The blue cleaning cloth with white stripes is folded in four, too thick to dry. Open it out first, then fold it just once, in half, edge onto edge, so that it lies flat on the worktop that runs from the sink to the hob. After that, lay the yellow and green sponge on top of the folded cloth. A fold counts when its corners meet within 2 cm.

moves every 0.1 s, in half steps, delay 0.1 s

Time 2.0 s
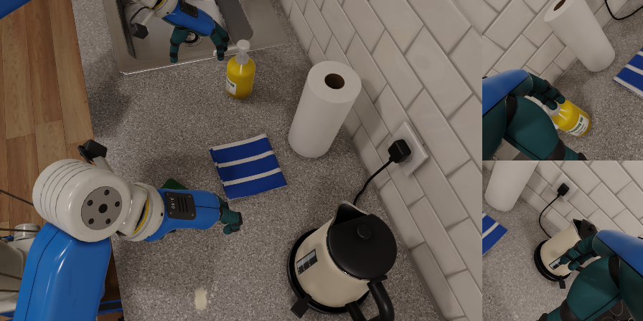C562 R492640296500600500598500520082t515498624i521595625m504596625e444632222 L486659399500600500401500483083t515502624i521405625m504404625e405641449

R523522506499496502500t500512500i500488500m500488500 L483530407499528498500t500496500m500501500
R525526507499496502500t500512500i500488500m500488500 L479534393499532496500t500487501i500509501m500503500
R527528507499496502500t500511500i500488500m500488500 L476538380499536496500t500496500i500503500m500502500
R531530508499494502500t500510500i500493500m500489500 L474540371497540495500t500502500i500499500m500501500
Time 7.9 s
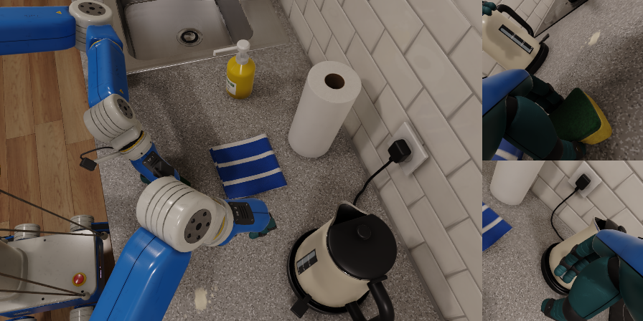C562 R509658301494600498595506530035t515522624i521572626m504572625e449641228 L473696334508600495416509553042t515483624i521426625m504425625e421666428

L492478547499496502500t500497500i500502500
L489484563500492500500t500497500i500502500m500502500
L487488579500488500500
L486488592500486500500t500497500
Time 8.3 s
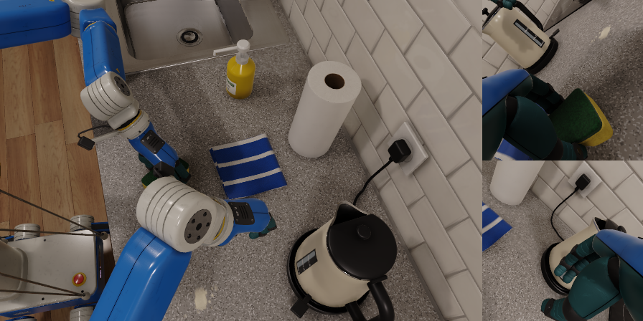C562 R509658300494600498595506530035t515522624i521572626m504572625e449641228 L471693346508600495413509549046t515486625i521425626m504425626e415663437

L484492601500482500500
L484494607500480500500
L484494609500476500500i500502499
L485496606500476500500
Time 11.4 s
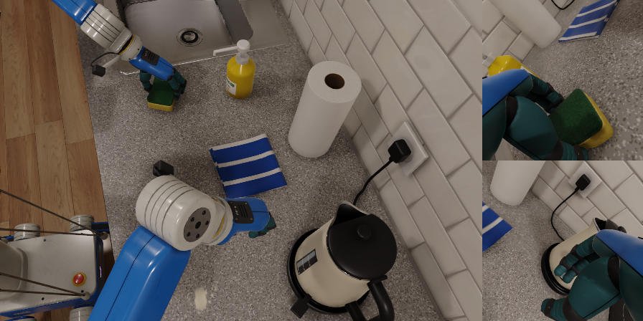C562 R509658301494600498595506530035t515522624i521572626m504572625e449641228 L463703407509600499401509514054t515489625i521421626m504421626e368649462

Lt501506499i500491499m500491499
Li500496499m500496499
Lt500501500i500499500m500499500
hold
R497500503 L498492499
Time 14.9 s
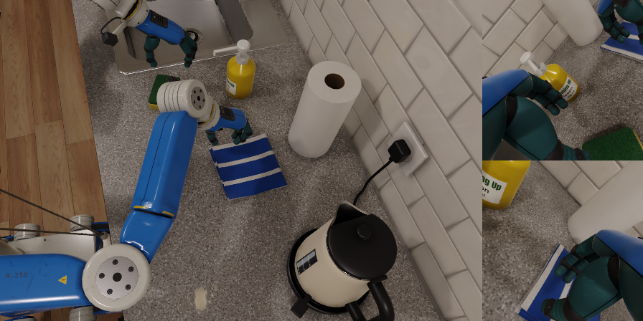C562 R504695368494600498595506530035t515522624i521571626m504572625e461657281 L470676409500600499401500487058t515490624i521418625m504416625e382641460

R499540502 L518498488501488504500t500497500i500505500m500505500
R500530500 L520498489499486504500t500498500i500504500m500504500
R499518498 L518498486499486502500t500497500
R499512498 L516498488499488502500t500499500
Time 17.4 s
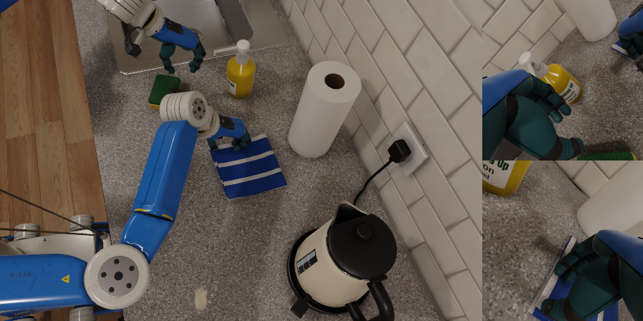C562 R504704369495600498596506528035t515522624i521572625m504572625e460661282 L477676406496600498404496472034t515478624i521429625m504428625e394644455

hold
Rt500504500i500496500m500495500
hold
Rt500504500i500496500m500495500
Rt500504500i500496500m500495500
Ri500496500
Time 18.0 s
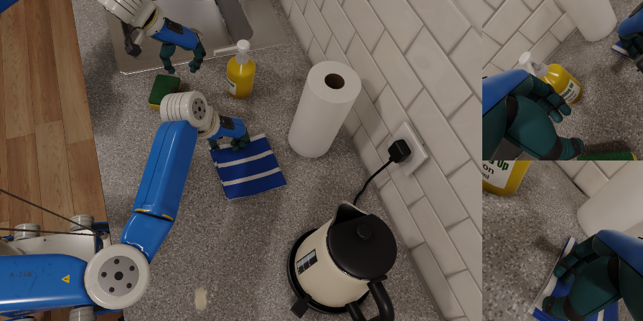C562 R504704369495600498596506528027t515526624i521568625m504567625e460661282 L477676406496600498404496472034t515478624i521429625m504428625e394644455

Rt500501500i500499500m500499500
Rt500508498i500495499m500497499
Rt501516495i499490497m500494497
Rt502520493i499487496m500492497
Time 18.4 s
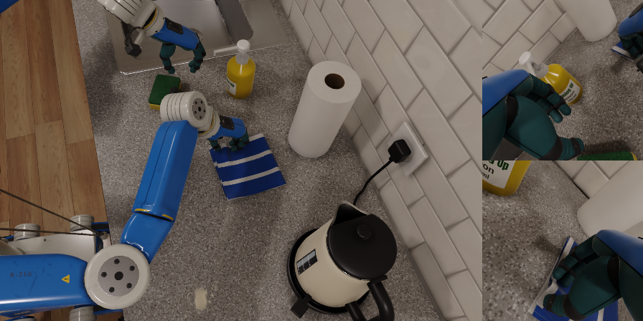C562 R504704369495600498596506528021t515529624i521565625m504564625e460661282 L477676406496600498404496472034t515478624i521429625m504428625e394644455

Rt501513495i500491497
Rt500505499i500496499m500498500
Rt500501501i500498500
Rt500498502i500500501m500500501
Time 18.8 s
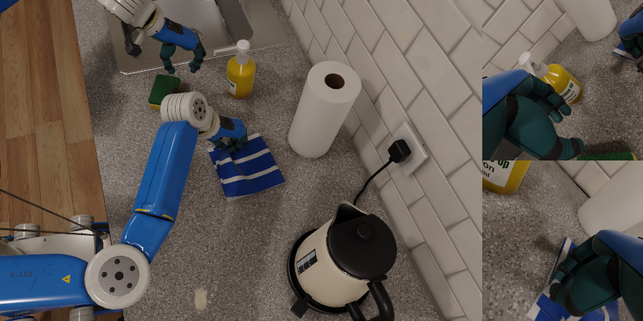C562 R504704369494600498596506528001t516542621i521558623m504558623e460661282 L477676406496600498404496472034t515478624i521429625m504428625e394644455

Rt500496502
Rt499496502i500501501
Rt499496502
Rm500500501
Rt500498501i500502501
Rm500499501
hold
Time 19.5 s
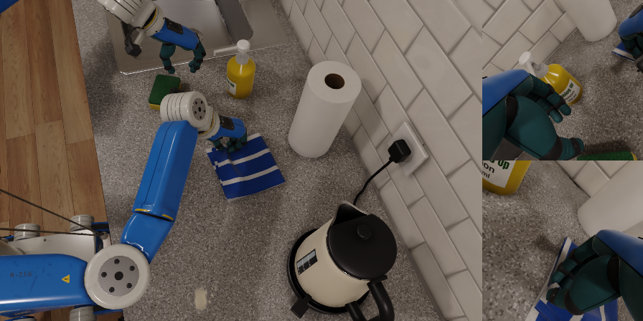C562 R504704369494600498596506528008t515535624i521558625m504557625e460661282 L477676406496600498404496472034t515478624i521429625m504428625e394644455

R499496498t500499500i500501501
R501492498
hold
R499494498
hold
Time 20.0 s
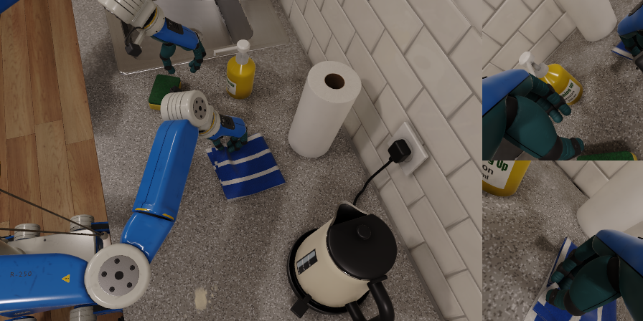C562 R504703369494600498596506528009t515535624i521559626m504557625e460661282 L477676406496600498404496472034t515478624i521429625m504428625e394644455

hold
hold
R499500498
R499502498
R499504498
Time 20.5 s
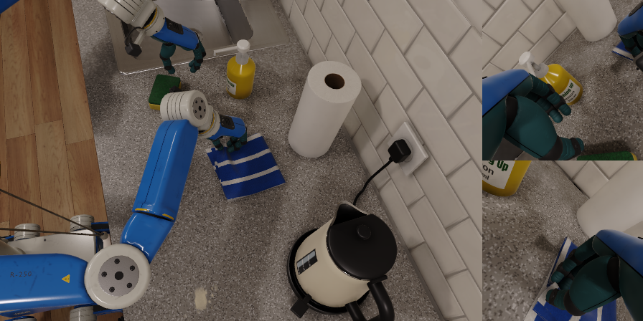C562 R504703369494600498596506528009t515535624i521559626m504557625e460661282 L477676406496600498404496472034t515478624i521429625m504428625e394644455

R499504498
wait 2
Rt500499500i500501500m500501500
Rt500496500i500504500m500505500
Rt500493500i500508500m500509500
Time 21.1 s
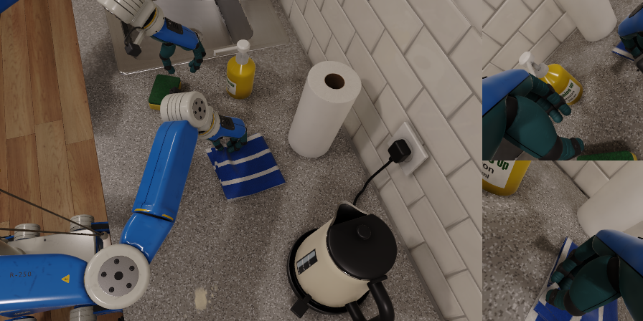C562 R504704369494600498596506528010t515534624i521559625m504558625e460661282 L477676406496600498404496472034t515478624i521429625m504428625e394644455

Rt500493500i501508500m500509500
Rt500494501i501508501m500507501
Ri501507501m500505500
Rt500499500i500506501m500504500
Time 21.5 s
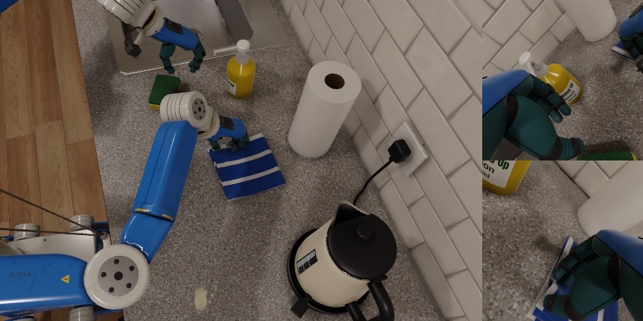C562 R504704369494600498596506528025t515526625i521565625m504567625e460661282 L476676406496600498404496472034t515478624i521429625m504428625e394644455

Ri500506501
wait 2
Rt500501500m500502500
Rt500505499i500499500m500499500
Rt501509498i500495499m500497499
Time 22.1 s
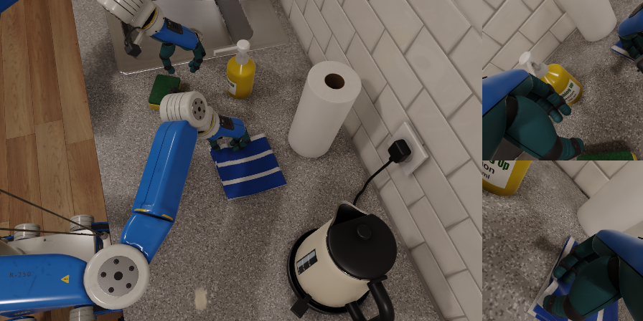C562 R504704369495600498596506528026t515528624i521568625m504570625e460661282 L476676406496600498404496472034t515478624i521429625m504428625e394644455

Rt501511497i500493498m500496499
Ri500494499m500497499
R499498498t500503500i500498500m500499500
R497494497t500498501i500501501
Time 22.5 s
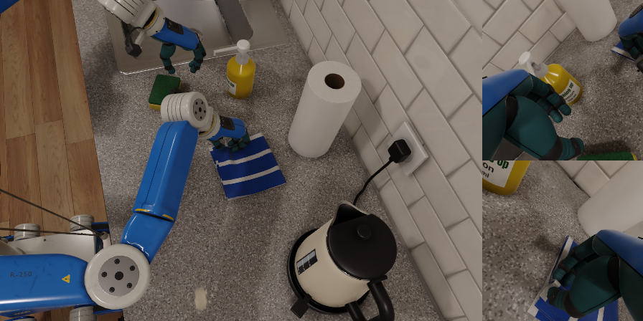C562 R504704369494600498596506528011t516538622i521561624m504566624e460661282 L477676406496600498404496472034t515478624i521429625m504428625e394644455

R497492497t499496502i500502501m500500501
R499494498t499496501
hold
Rt500498501
Rt500498501i500501501
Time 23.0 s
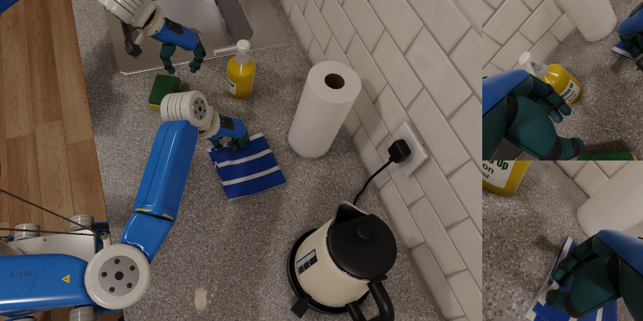C562 R504703369494600498596506528017t515533624i521563625m504566625e460661282 L477676406496600498404496472034t515478624i521429625m504428625e394644455

Rt500500501
Rt501505499i500497500m500498500
Rt501506498i500496499m500497500
Rt500504499i500498499
Rt499500500m500499500
Rt499498501i500501500
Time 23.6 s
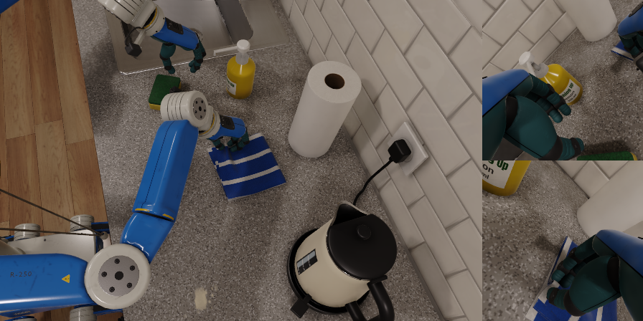C562 R504703369494600498596506528011t515537623i521561624m504563625e460661282 L477676406496600498404496472034t515478624i521429625m504428625e394644455

Rt500497501i500501501
Ri500502501
Ri500501500
R499498498
R499500498501500496500
R497502497502500494500
R497504497502500492500t500499500
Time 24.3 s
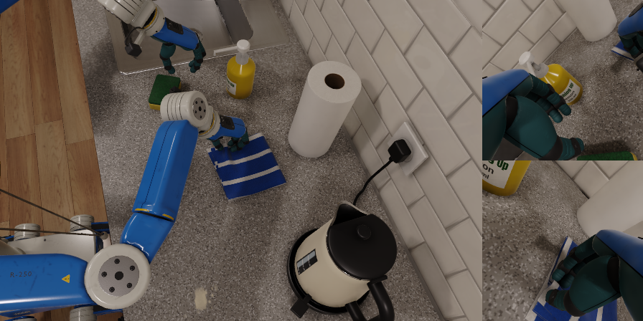C562 R504704369496600498596505528013t515534624i521562625m504563625e460661281 L477676406496600498404496472034t515478624i521429625m504428625e394644455

R497504497502500492500i500501501
hold
R499502498
hold
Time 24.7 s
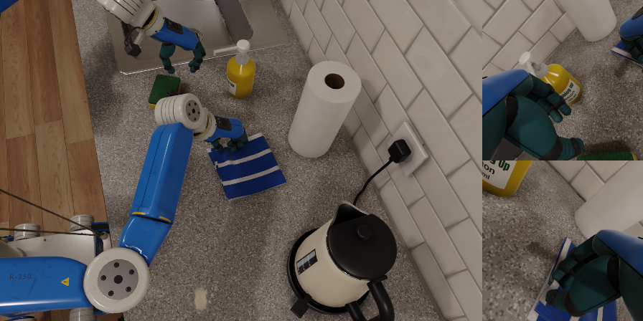C562 R504704369500600500596500528013t515534624i521562625m504563625e460662280 L476676406496600498404496472034t515478624i521429625m504428625e394644455

hold
Rt500498500m500501500
Rt500495501i500505501m500504501
Rt500490501i500509501m500508501
Rt500488500i500511500m500508500
Rt500489500i500511500m500506500
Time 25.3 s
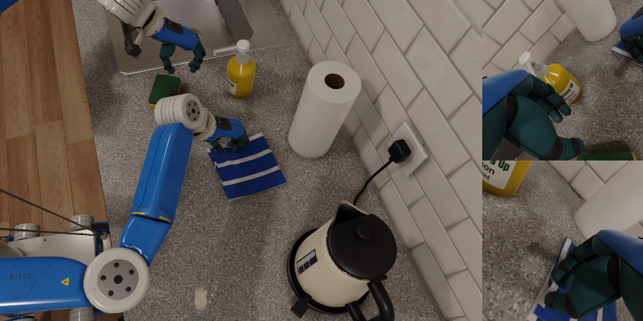C562 R504704369500600500596500528026t515527624i521566625m504570625e460662280 L476676406496600498404496472034t515478624i521429625m504428625e394644455

Rt500491500i500509500
Rt500492500i500507500
Rt500493501
Rt500494501i501506501
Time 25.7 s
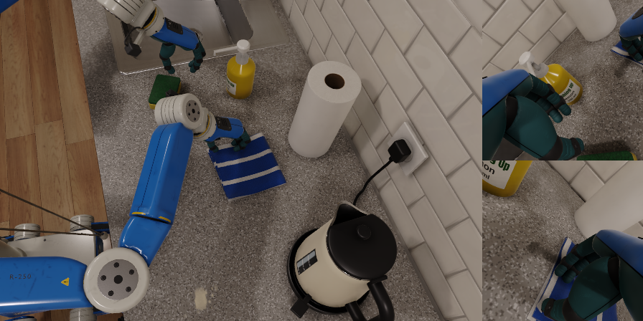C562 R504704369500600500596500528037t515520624i521573624m504572625e460662280 L476676406496600498404496472034t515478624i521429625m504428625e394644455

Ri501506501
Rt500505500i500499501m500499500
Rt501512498i500494499m500497499
Rt501516497i500491499m500495499
Rt501511498
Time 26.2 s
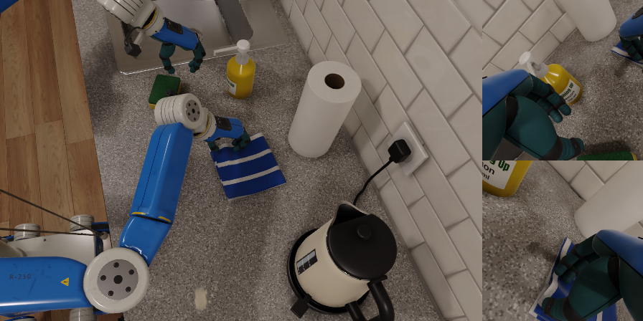C562 R504704369500600500596500528025t516529623i521569624m504569624e460662280 L477676406496600498404496472034t515478624i521429625m504428625e394644455

Rt500506499i500495499m500496499
Rt500501501i500498500m500497500
Rt499498501i500500501
Rt499496501i500501501
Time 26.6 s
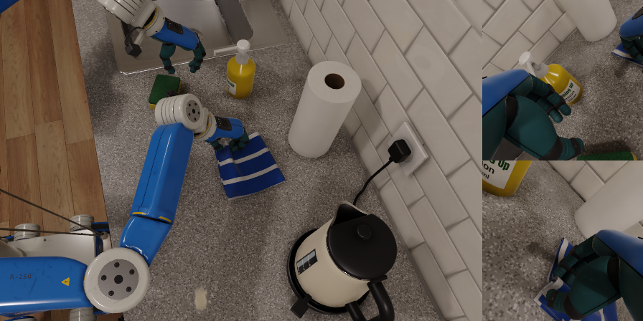C562 R504704369500600500596500528017t516533623i521566624m504565624e460662280 L477676406496600498404496472034t515478624i521429625m504428625e394644455

Rt499496501m500499501
hold
Rt500497501
hold
R499498498499500502500i500501501
R499494498499500504500
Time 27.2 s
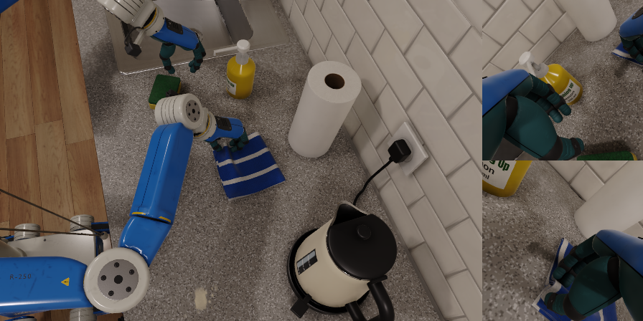C562 R504704369500600500596500528021t515530624i521566625m504564625e460662280 L477676406496600498404496472034t515478624i521429625m504428625e394644455

R499486498498500506500
R499478498498500506500
R500474500498500506500
R499478498498500506500t500493501i500505500m500508500
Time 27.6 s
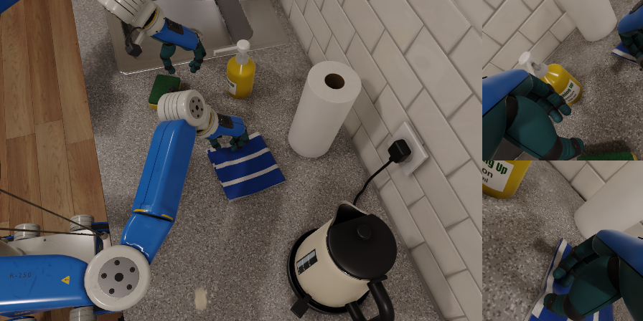C562 R504701369496600498596505528022t515529624i521567626m504564625e461659281 L477676406496600498404496472034t515478624i521429625m504428625e394644455

R499484498i500506500
Rt500494500m500507500
hold
hold
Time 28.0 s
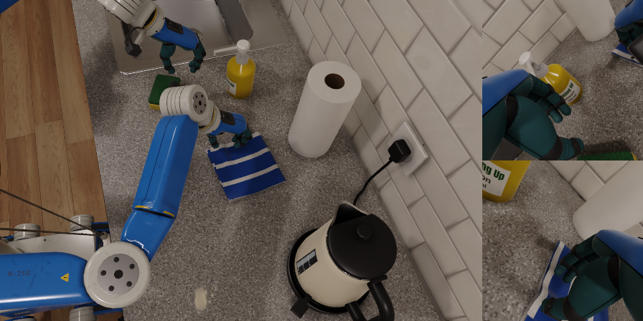C562 R504699369494600498596506528036t515522624i521572626m504573625e461658282 L477676406496600498404496472034t515478624i521429625m504428625e394644455

hold
R504498501500496500500t500501500i500499500
R511500505500494500500t500506499i500496499m500498499e497504510
R515504506500492500500t500501500i500499500m500500501e497506512
R517506507502492501500t500505499i500496499m500498500
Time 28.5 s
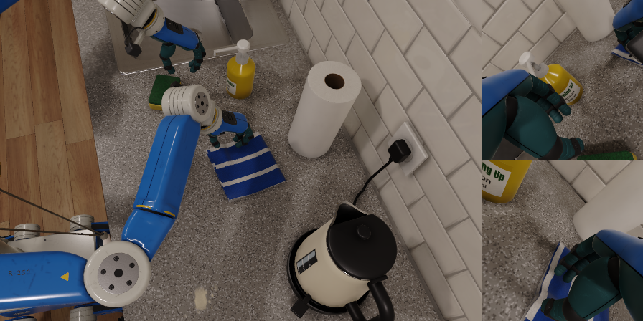C562 R505699370494600498595506530034t515523624i521571625m504572625e461658283 L477676406496600498404496472034t515478624i521429625m504428625e394644455

R511506505502494499500t501510498i500493498m500496499
R504508501501496498500t500501500i500499500m500499499
R499510498t500495501i500503501m500500501
R499510498500500500500m500501501
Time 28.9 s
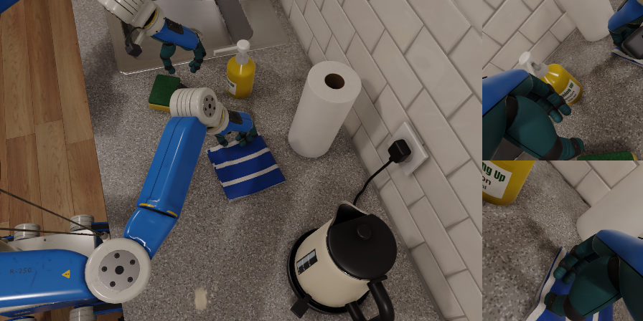C562 R508702371494600498594506535025t516529623i521567624m504570624e460659284 L477676406496600498404496472034t515478624i521429625m504428625e394644455

R499508498
R499506498
R499502498
Ri500501500
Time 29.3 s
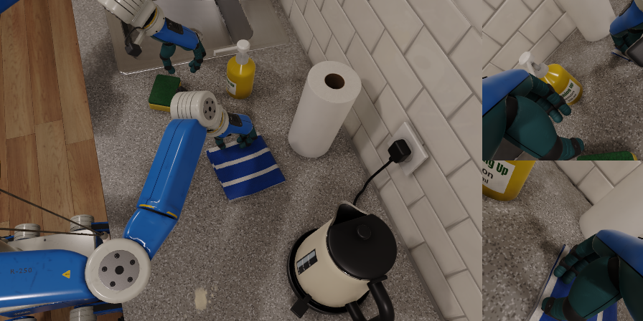C562 R508703371494600498594506534032t515523624i521569625m504570625e460660284 L477676406496600498404496472034t515478624i521429625m504428625e394644455

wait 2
Rt500503500i500499500m500499500
Rt501512498i500493499m500496499
Rt501520495i499488497m500493498
Rt502521493i499486496m500492497
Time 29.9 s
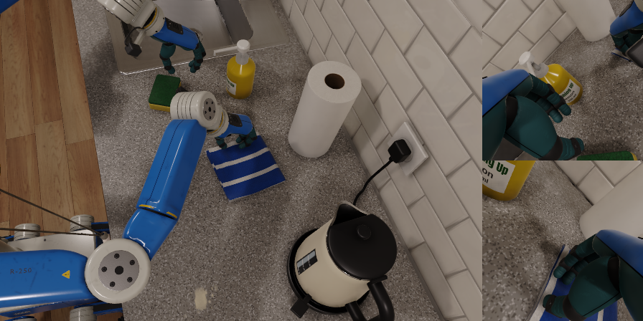C562 R508704371494600498594506534016t516534622i521563624m504566624e460660284 L477676406496600498404496472034t515478624i521429625m504428625e394644455

Rt501515495i500490497m500493498
Rt500505499i500496500
Rt499498502i500500501m500499501
Rt499495503i500501501
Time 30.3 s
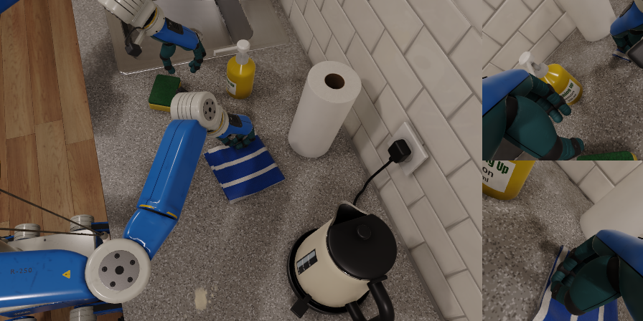C562 R508704371494600498594506534000t517545619i521556623m504560622e460660284 L477676406496600498404496472034t515478624i521429625m504428625e394644455

Rt499494503i500501501m500500502
Rt500494502i500502501
R499490498t500493502i500504502m500502501
R497482497500498500500t500488502i501510502m500507501
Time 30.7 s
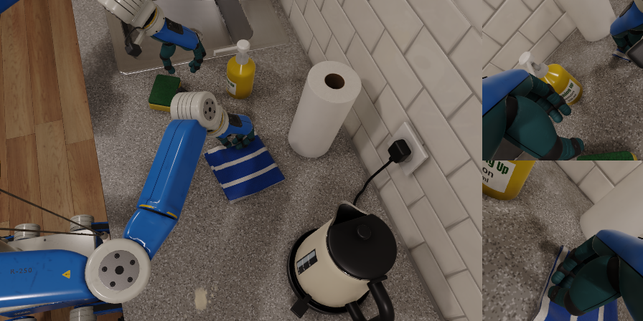C562 R508704371494600498594506534006t516538622i521558624m504560625e460660284 L477676406496600498404496472034t515478624i521429625m504428625e394644455

R497478497t499486502i501513502m500510501
R495480497500496500500t499488501i500510500m500509500
R482486491500494500500
R465492483t500497500
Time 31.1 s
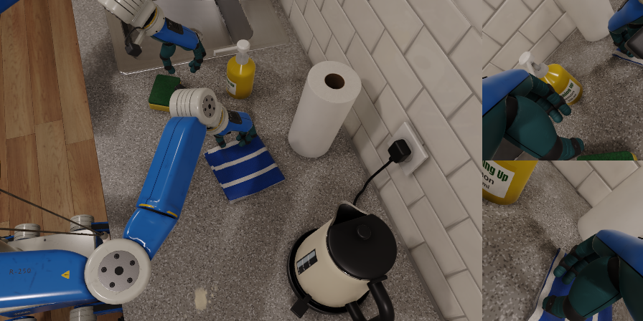C562 R506700371494600497593506537033t515523624i521571625m504571625e461658282 L477676406496600498404496472034t515478624i521429625m504428625e394644455

R453496475500496500500i500501500
R447496474500496500500e497516464
R455496476500496500500e497516472
R465496483
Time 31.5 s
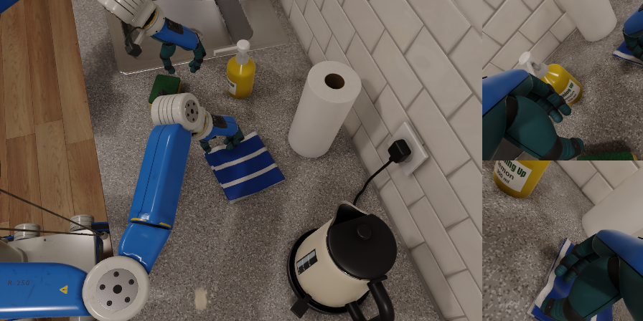C562 R498700367495600497592506539035t515522624i521572625m504572625e461660277 L477676406496600498404496472034t515478624i521429625m504428625e394644455

R478498490
hold
hold
hold
R499500498
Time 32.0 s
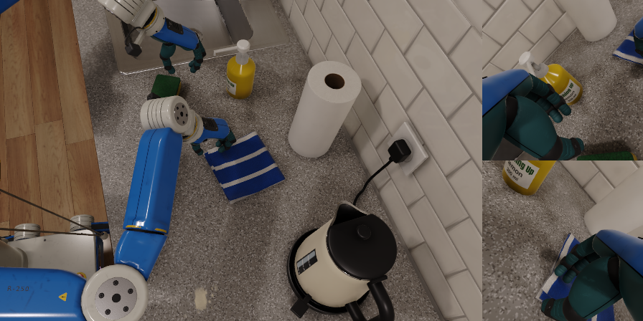C562 R495700365495600497592506540035t515522624i521572625m504572625e460662274 L477676406496600498404496472034t515478624i521429625m504428625e394644455

R499506498
R499512498
R499516498
R499514498
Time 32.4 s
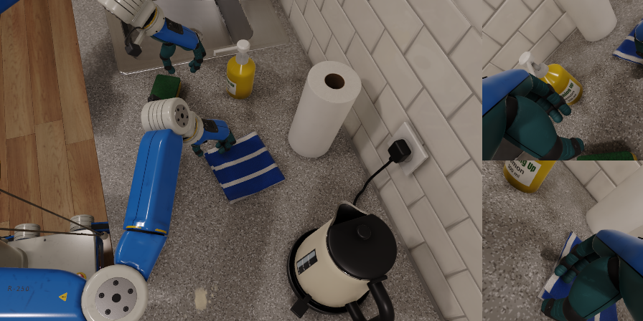C562 R495703365494600497591506540035t515522624i521572625m504572625e460663274 L477676406496600498404496472034t515478624i521429625m504428625e394644455

R499510498
R499504498
hold
hold
